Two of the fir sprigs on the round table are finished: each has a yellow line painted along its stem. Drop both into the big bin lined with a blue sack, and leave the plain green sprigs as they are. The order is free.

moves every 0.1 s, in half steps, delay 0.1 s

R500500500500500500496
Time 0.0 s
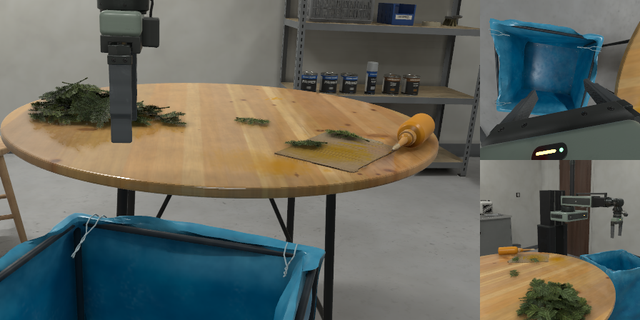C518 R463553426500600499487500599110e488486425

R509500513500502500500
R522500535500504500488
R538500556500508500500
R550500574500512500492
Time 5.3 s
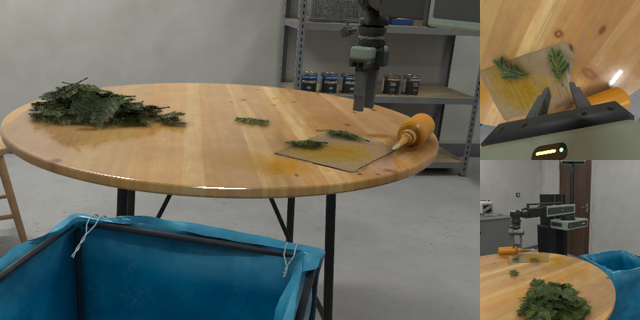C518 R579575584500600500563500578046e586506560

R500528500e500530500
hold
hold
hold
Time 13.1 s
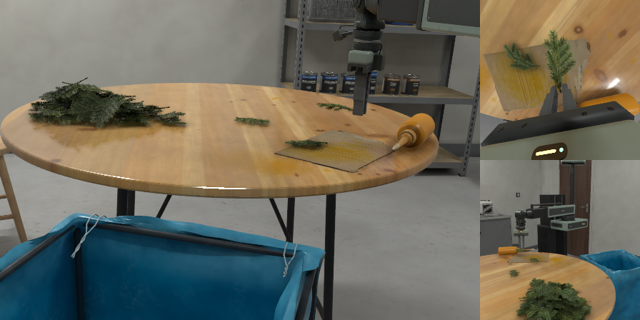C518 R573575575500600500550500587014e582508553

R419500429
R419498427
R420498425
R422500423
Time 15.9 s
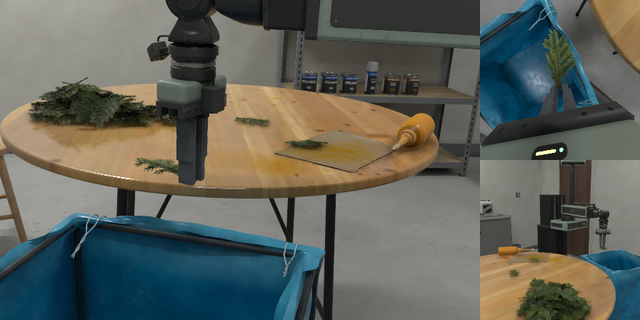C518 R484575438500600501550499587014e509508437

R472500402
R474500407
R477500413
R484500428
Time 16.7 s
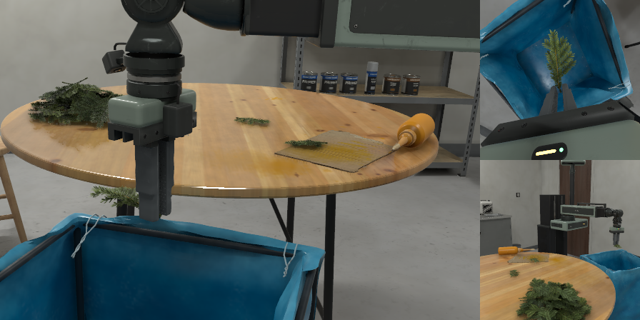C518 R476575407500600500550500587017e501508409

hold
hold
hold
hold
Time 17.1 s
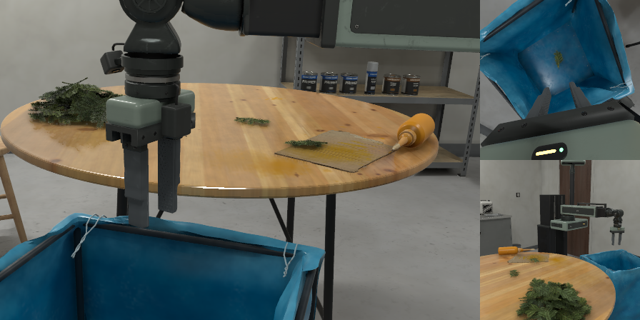C518 R476575406500600500550500587046e500508408

hold
R503500526502500502500
R506500555
R512500580504502502500
R512500596504504504500
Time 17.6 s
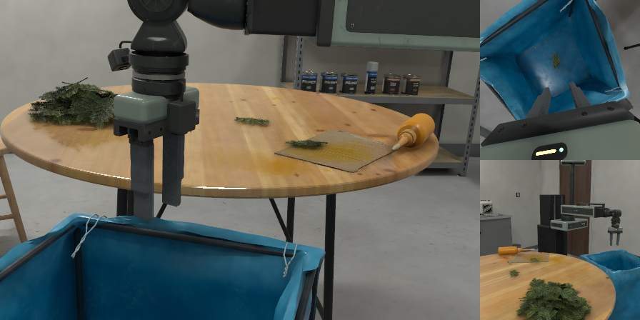C518 R477575416499600501551500586046e503508416

R513498606504504504500
R512498612506504505500
R512500612506502505500
R512500612506502505500
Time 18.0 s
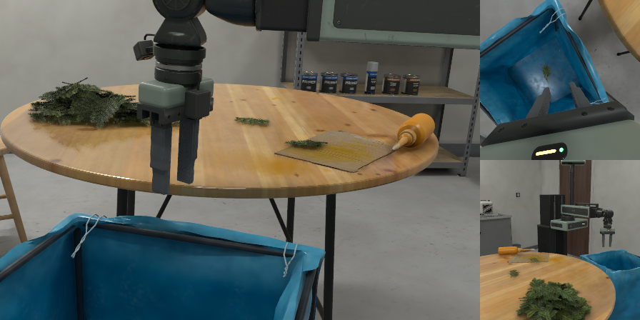C518 R479575437496600503553500585046e506508430

R512498610506504503500
R512498612506504503500
R512498612506502505500
R512498610508502505500
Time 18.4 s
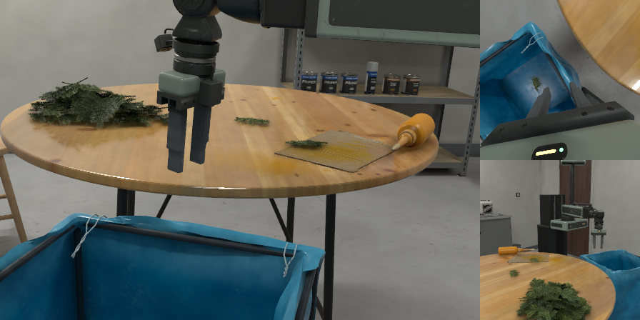C518 R481575461493600506555499584046e510508448

R512496612508504505500
R512498610506504505500
R512498612506504505500
R512498610506504505500
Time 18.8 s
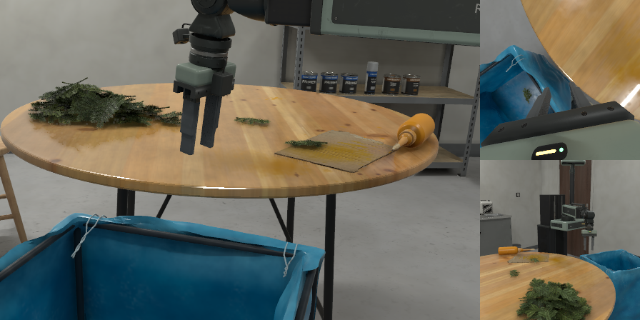C518 R484575488489599510557498582046e514508471

R512496610506504505500
R512496610506502505500
R512496612506502505500
R512496612506504505500
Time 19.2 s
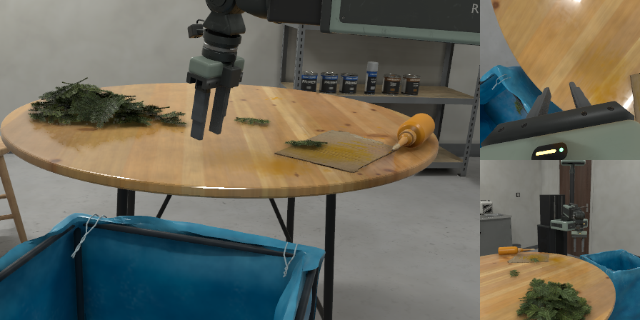C518 R486574509486598512558498581046e516508485

R512496612506504505500
R510496610506504505500
R510496610506504505500
R512494610506504505500
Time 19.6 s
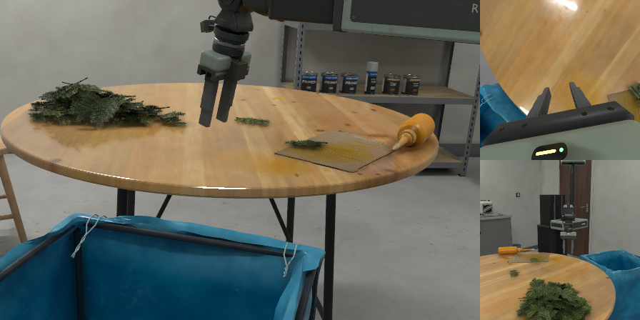C518 R488573536482597516561498579046e519508509

R512494610506502505500
R512496610506502505500
R512496610506504505500
R512494612506504505500
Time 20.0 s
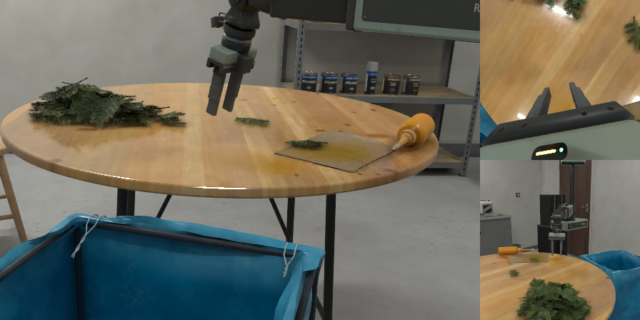C518 R490573557480596518562498578046e521508524

R512494612506504505500
R512494612505504507500
R510494610
R512494610506502505500
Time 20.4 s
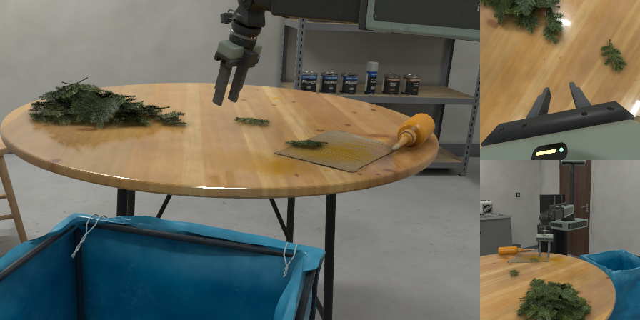C518 R493571581476595522564499577046e524508545

R512494610505504507500
R513494608505504507500
R512494612506504505500
R512494610506504505500
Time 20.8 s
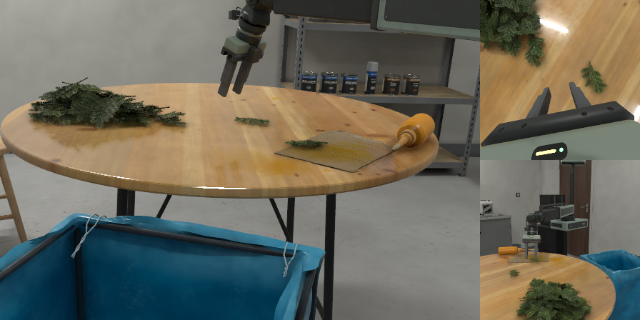C518 R495571605473593525566499575046e526508565

R511492604503502506500
R510492598503502506500
R511494586504502504500
R507494565504502502500
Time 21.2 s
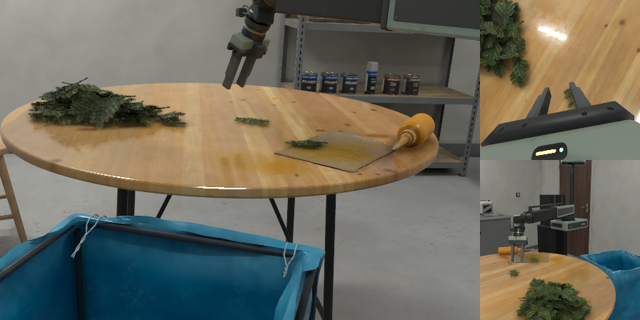C518 R497570628470591527567500574046e529508586

R505494543504502502500
R503496526
R501498510
hold
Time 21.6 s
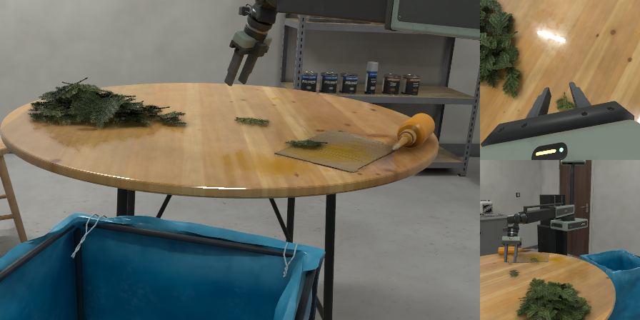C518 R498569636469591529568500573046e531508595

hold
R508502499496512498500
R516506498494522495500
R512506497496518496500
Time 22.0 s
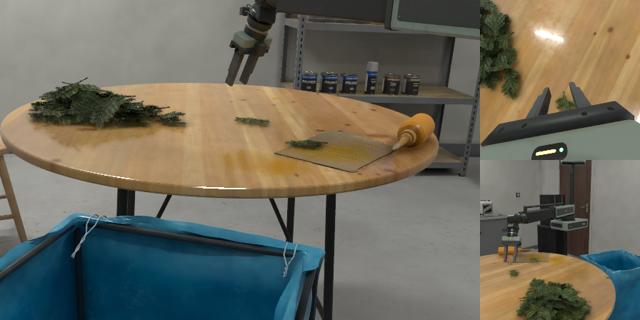C518 R499569636472591529572500569046e530508595

hold
hold
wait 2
R500508500e500508500
R500524500e500524500
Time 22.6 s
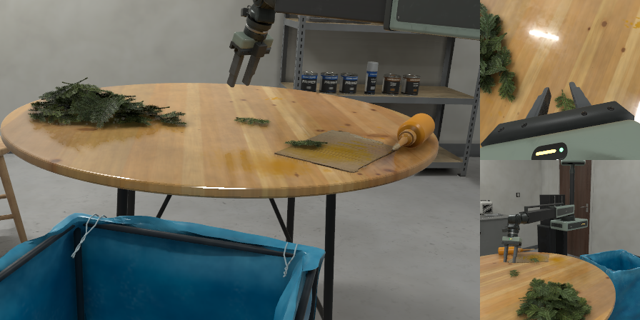C518 R500570636475592530576500565046e529508594

R500540500e498538502
R500552500e498544502
R500558500e496544502
R500558500e498544500
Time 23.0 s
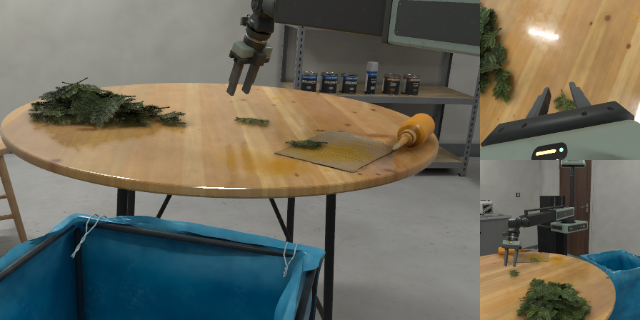C518 R500579636475592529576500565046e529518594

R500556500e500544500
R500554502e500544500
R500544502e502544500
R500526502e502528498
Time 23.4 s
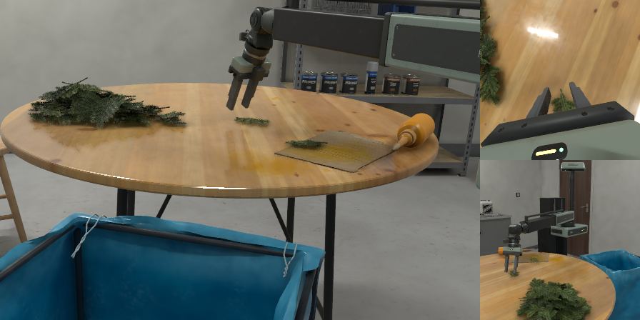C518 R500588635475592529576500565046e529526594

hold
hold
hold
hold
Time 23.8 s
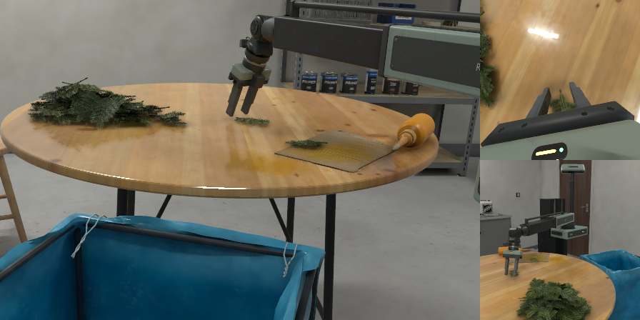C518 R500591636475592530576500565046e529529594

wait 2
R500502500
R500504500
R500506500
R500506500
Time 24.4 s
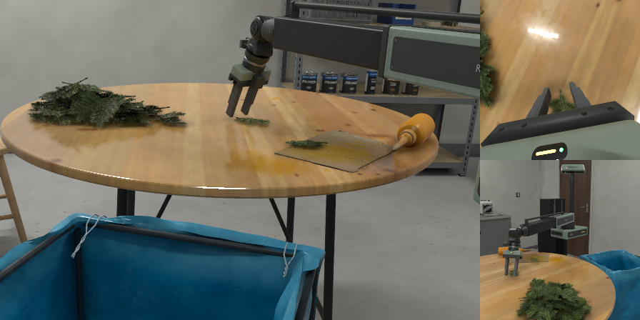C518 R500591636475592530576500565046e529530594

R500508500
R500508500
R500508500
R500508500
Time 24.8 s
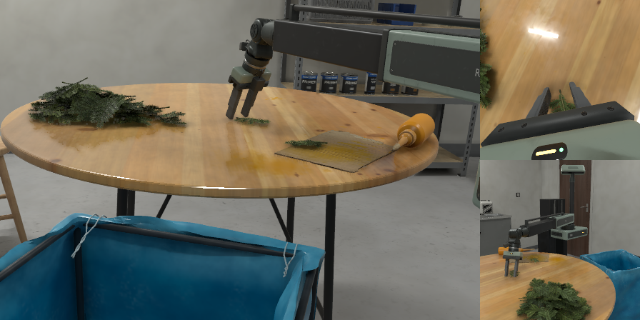C518 R500593636475592530576500565046e529531594

R500506500
R500500500
hold
hold
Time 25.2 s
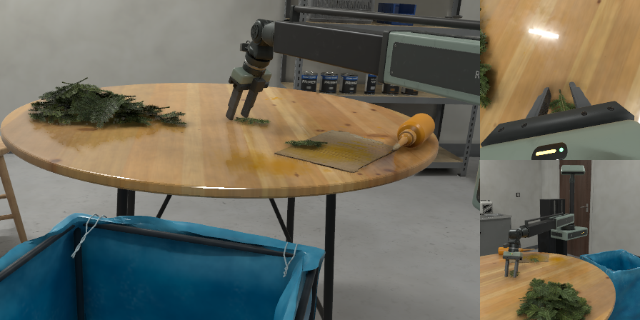C518 R500594636474592530576500565046e530532594

hold
hold
R500500500500500500460
R500500500500500500460
R500500500500500500460
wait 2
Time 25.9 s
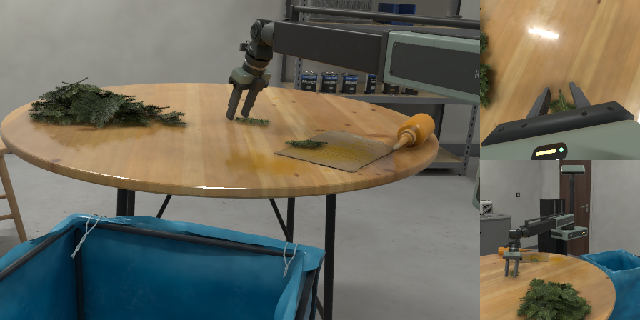C518 R500593636474592530576500565043e530532594

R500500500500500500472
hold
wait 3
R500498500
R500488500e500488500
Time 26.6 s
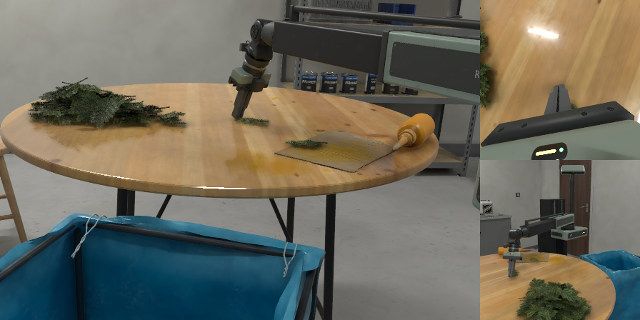C518 R500594636474592530576500565002e529532594

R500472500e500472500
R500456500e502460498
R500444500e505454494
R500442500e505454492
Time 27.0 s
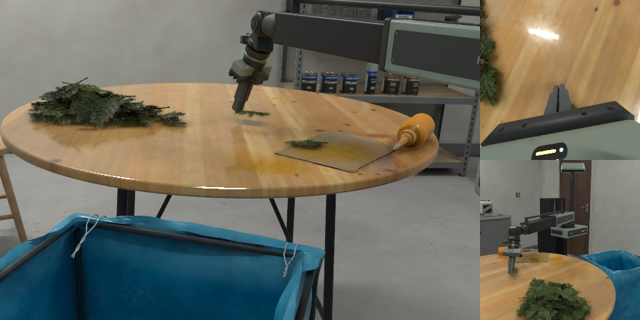C518 R500587636474592530576500565002e530527594

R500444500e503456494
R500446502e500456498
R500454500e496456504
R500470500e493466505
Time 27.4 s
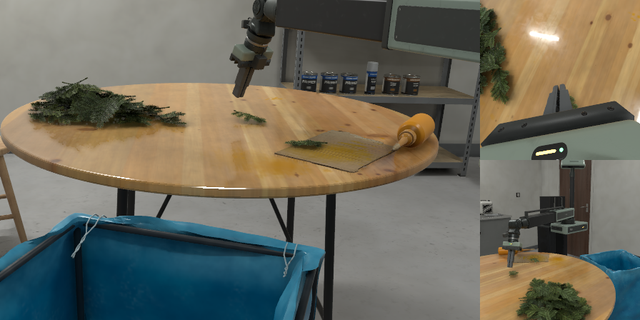C518 R500577636473591531576500565003e530517593

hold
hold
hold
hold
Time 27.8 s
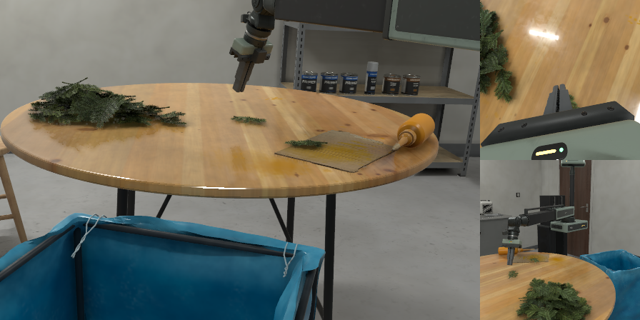C518 R500574636474592530576500565000e529512594

hold
R500500500500500500540
R500500500500500500540
R500500500500500500540
R500500500500500500540
R500500500500500500536
hold
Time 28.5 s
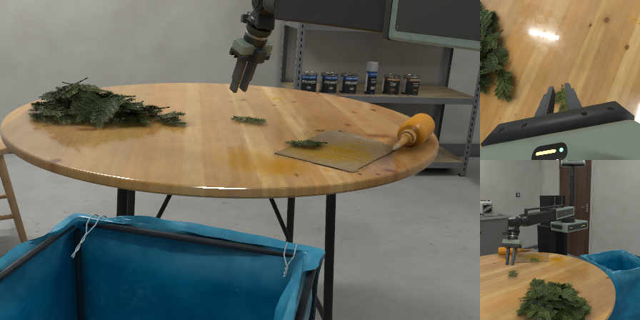C518 R500574636474592530576500565039e529512594

hold
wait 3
R495494512506504503500
R489488523509506507500
R490490517508504505500
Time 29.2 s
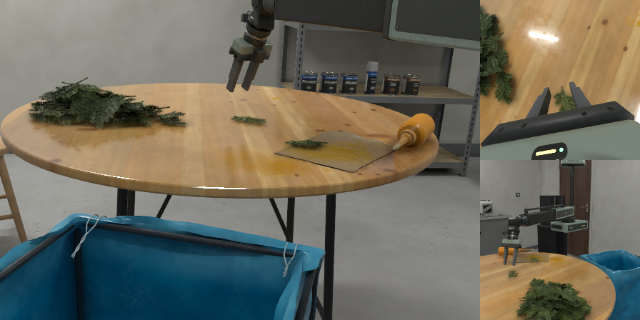C518 R499573637474591532577500564046e529512594

hold
hold
hold
R497498506502502502500
R497496510502502504500
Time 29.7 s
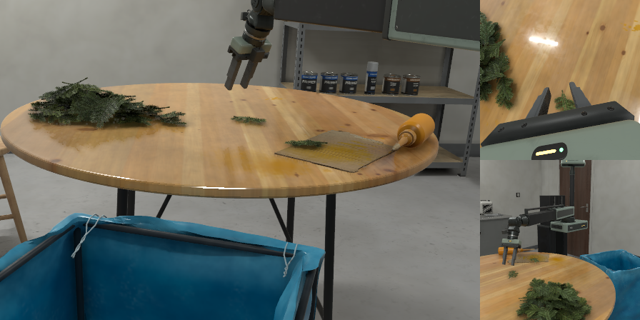C518 R498573639473590535578499563046e529512594

R497496506
hold
hold
hold
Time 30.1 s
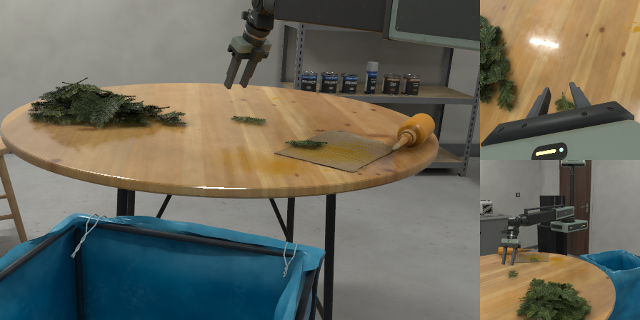C518 R498572640471589536578500562046e529512594

R500500500
R500508500e500510498
R500524500e500526498
R500542500e498538500
R500552500e498544500
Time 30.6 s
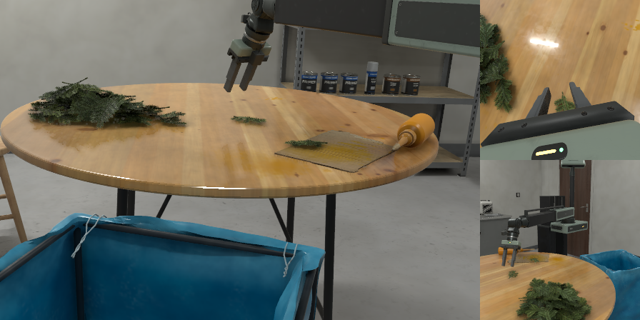C518 R498575640471589536578500562046e529515594

R500558500e498546500
R500554502e498544500
R500552502502500502500e500544500
R500544502e502544500
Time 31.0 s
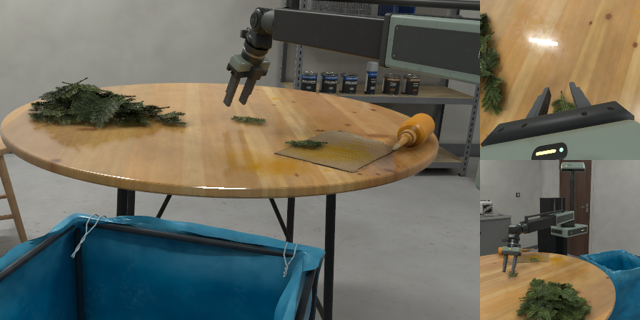C518 R498587640472589535578500562046e529527594

R500526502e502530498
hold
R500498500
hold
